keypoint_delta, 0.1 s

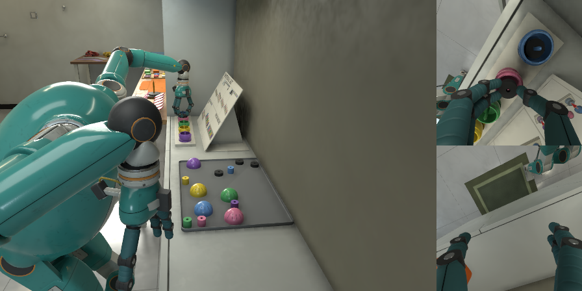R -111 376 416, 0 100 0, 23 0 97, 126, tips 0 -75 146, 12 74 147, -12 74 147. L -167 479 1570, 0 100 -1, 77 1 64, 23, tips 0 20 145, 12 -20 146, -12 -20 146. Base. Camera 543, 1 38 92, 100 -2 0

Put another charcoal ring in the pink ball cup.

Ri500500500m500500500 L500498500503500503497500497t500502500i500498500m500498500 B500500500
